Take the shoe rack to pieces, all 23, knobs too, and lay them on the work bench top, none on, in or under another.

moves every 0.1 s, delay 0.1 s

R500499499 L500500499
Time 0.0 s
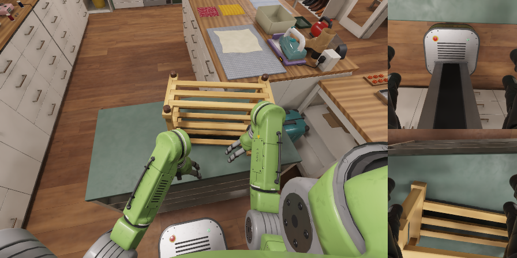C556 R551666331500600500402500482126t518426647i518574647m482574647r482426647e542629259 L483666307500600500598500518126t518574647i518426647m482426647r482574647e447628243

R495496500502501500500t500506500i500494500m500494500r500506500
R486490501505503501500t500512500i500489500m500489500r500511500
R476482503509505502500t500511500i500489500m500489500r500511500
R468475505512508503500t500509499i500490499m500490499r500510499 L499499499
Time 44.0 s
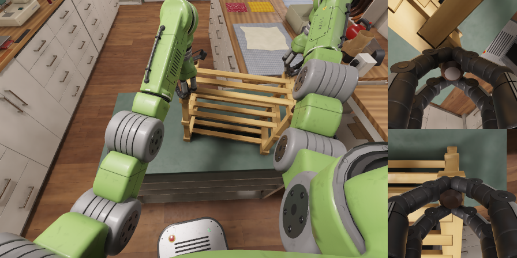C557 R596617399500600499599500483000t519492645i518505645m482503647r482492646e569570328 L488617370500600500554500416000t519505647i518494647m482495647r482506646e465582301

R498493498 L499493498
R499496498
hold
L498499498
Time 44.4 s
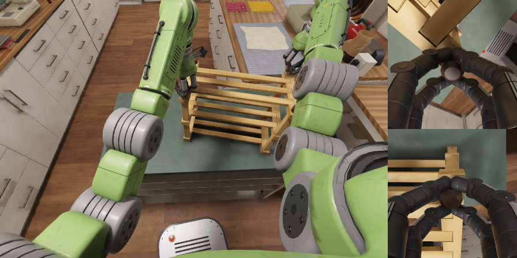C557 R596614399500600500599500483000t519492645i518505645m482503647r482492646e569570328 L488615370500600500554500416000t519505647i518494647m482495647r482506646e465580301

hold
hold
R499495497 L499493498
R499492497 L499487497500501500500
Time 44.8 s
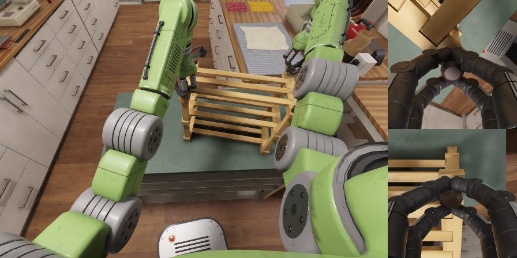C557 R596614399500600499599500483000t519492645i518505645m482503647r482492646e569569328 L488614370500600500554500416000t519505647i518494647m482495647r482506646e465579301

R501487495501503500500 L496484497501507500500
R505485491501507500500 L491485496502514500500
R512490483501510501500 L485488494503517499500
R518498476500513501500 L481493492502518500500
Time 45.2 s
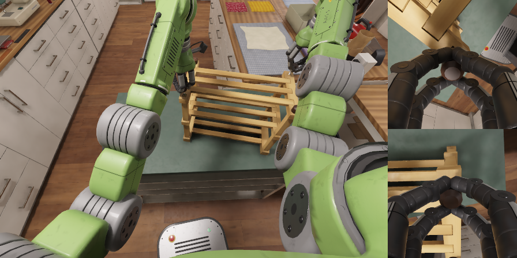C557 R598609397500600501597500476000t519492645i518505645m482503647r482492646e571568326 L485608369501600502542502409000t519505647i518494647m482495647r482506646e463575298

R521506472500514502500 L479499491501519500500
R522511470501514501500 L479503491501519500500
R523517470501514501500 L479508491501519500500
R521520471500514501500 L479511491501519500500
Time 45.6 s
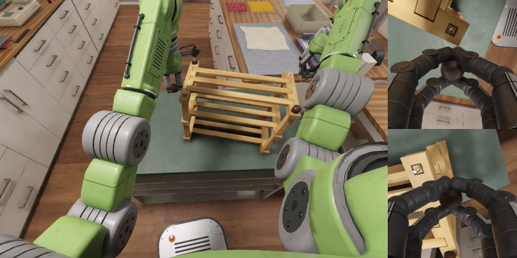C557 R607613386498600503590503457000t519492645i518505645m482503647r482492646e575575317 L477609366502600504515504401000t519505647i518494647m482495647r482506646e458576293

R520523472500514501500 L480516490501518500500
R518525473500514501500e506521483 L480519489501518500500
R517527474500513501500 L481522489500519500500
R517529474499513500500 L482524489500519501500
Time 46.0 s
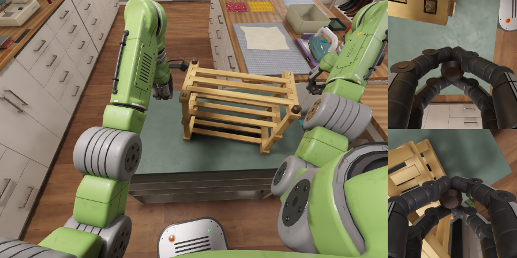C557 R616623375497600504579505439000t519492645i518505645m482503647r482492646e577585309 L469615363503600505488506401000t519505647i518494647m482495647r482506646e453582288

R516530476499513500500 L483527489500518501500
R514531477500512501500 L483530489500518500500
R513532478500512500500e502522485 L484532489499519500500
R513533478500512500500 L484534488499519501500
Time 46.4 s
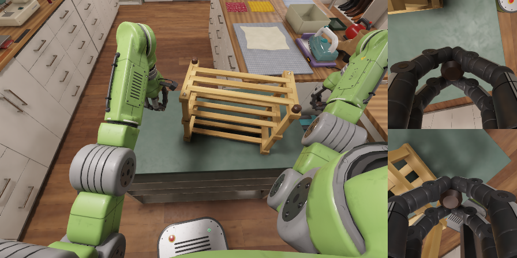C557 R623636365497600504567505426000t519492645i518505645m482503647r482492646e579595303 L462627359504600504461506408000t519505647i518494647m482495647r482506646e450590282

R512533479500512500500 L485535488500519501500
R512534479500512500500 L486536488500518500500
R512535480500512500500 L487538488500518500500
R512534481500512500500 L487539489500519500500
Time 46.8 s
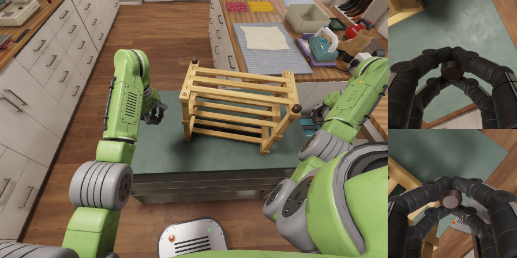C557 R629651357497600504552505415000t519492645i518505645m482503647r482492646e580605297 L456643354505600503437505423000t519505647i518494647m482495647r482506646e447599277

R512534480499512499500 L487540489500519501500
R511534480499511499500 L487541489500519501500
R511534481500512499500 L488541488500518501500
R512534481500512499500 L488540489500518501500
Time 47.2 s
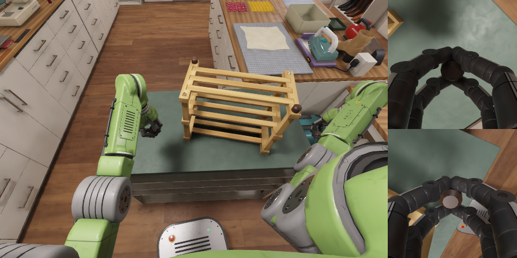C557 R634666349498600503537504407000t519492645i518505645m482503647r482492646e580614293 L451660350504600501418504443000t519505647i518494647m482495647r482506646e446607272

R512534481499512500500 L488540489500519501500
R512534481499512499500 L488539490500519501500
R512534482498513499500 L489537490500518501500
R511533483498513499500 L490535491501518501500
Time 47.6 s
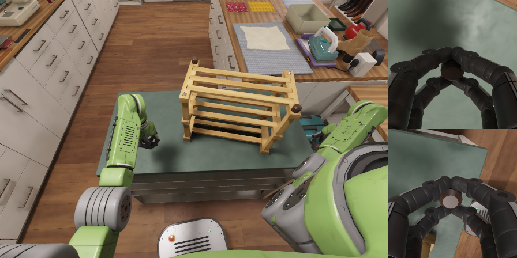C557 R639681341499600502519502402000t519492645i518505645m482503647r482492646e581620290 L446678346503600499405502468000t519505647i518494647m482495647r482506646e445614269

R509530487499511499500 L491532493501519502500
R504527492499509499500 L493529494501518502500
R502522496 L496528496500512501500
R500517498500502499500 L497527498500506501500
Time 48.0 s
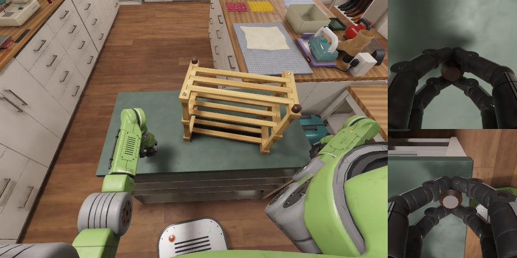C557 R643694337499600499504500400000t519492645i518505645m482503647r482492646e583623290 L443691344500600499400500494000t519505647i518494647m482495647r482506646e444618268

R499511499 L499520499
R499506499 L499512499
R499502499 L499504499
hold
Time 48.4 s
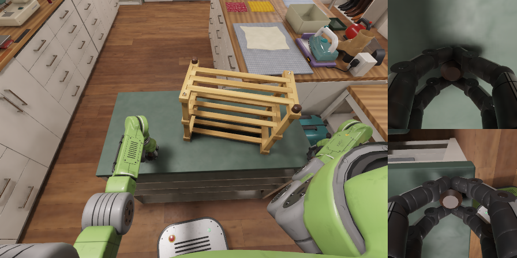C557 R643699337500600500503500400000t519492645i518505645m482503647r482492646e583624290 L442699344500600499400500497000t519505647i518494647m482495647r482506646e444620268

hold
hold
hold
hold
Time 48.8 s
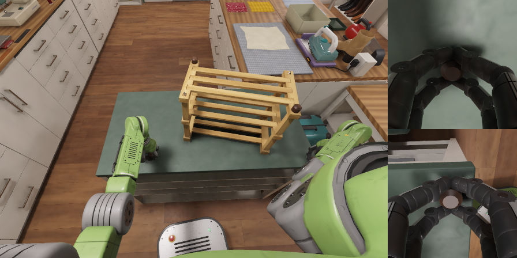C557 R643699337500600500503500400000t519492645i518505645m482503647r482492646e583624290 L443699344500600499400500497000t519505647i518494647m482495647r482506646e444620268

R500499500 L500500500
R500500500
hold
hold
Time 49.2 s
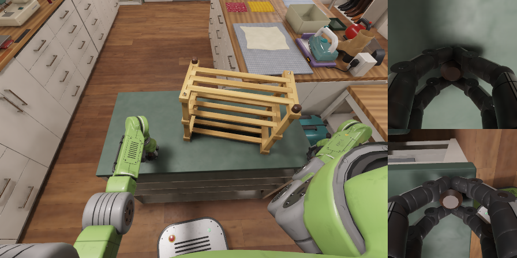C557 R643699337500600500503500400000t519492645i518505645m482503647r482492646e583624290 L443699344500600499400500497000t519505647i518494647m482495647r482506646e444621269

Rt499505498 Lm500515493r500487494
Rt499501499i500496497m500493496r500508496 Lt500496497i500507496m500508495r500493496
Rt499493501i500507500m500507499r500497499 Lt500507499i500495499m500495499r500505499
Rt500488501i500514501m500516500r500488500 Lt500514500i500486500m500486500r500513500
Rt500488502i500515502m500516501r500487501 Lt499513501i500486501m500486501r500514501
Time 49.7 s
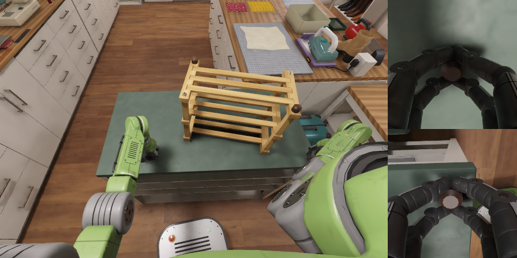C557 R643699337500600500503500400004t519489645i518508645m482507646r482491646e583624290 L443699344500600499400500497001t519509646i518492646m482492646r482508645e444621269

Rt500492501 Li500488501m500489501
Rt500498500m500505500r500496500 Lt500503500i500495500m500495500
Ri500501500
hold
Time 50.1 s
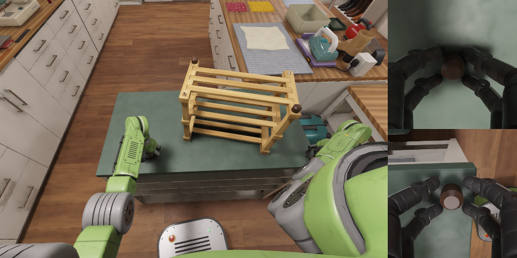C557 R643699337500600500503500400025t519479646i518521647m482521646r482480646e583624290 L443699344500600499400500497025t519520647i518479646m482479647r482521647e444621269

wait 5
R499498499e501499501 L500488499e500504497
R499496499 L499476499501501500500
R499495499 L497469500501506500500
R500494499 L494468501500512500500
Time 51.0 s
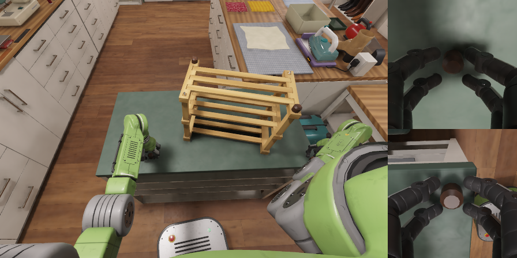C557 R643698337500600500503500400025t519479646i518521647m482521646r482480646e583623290 L442691344500600501400500500025t519520647i518479646m482479647r482521647e444620267

R499494499 L491469503500517501500
R499492499 L487470505500519501500
R499490499 L485469506500519501500
R500488499 L483467507500519501500
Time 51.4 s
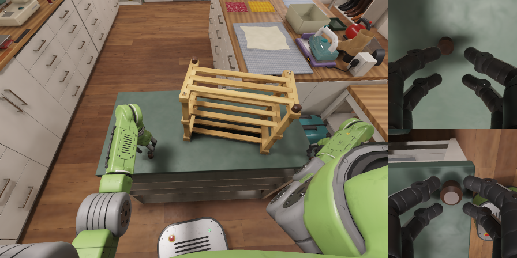C557 R643696337500600500503500400025t519479646i518521647m482521646r482480646e583623290 L438679346499600501403499523025t519521647i518479646m482479647r482521647e443614268

R499488499 L483466508500519501500
R499487499 L482467508499519501500
R497489500500501500500 L481467508499519501500
R496491501500503500500 L481467509500519501500
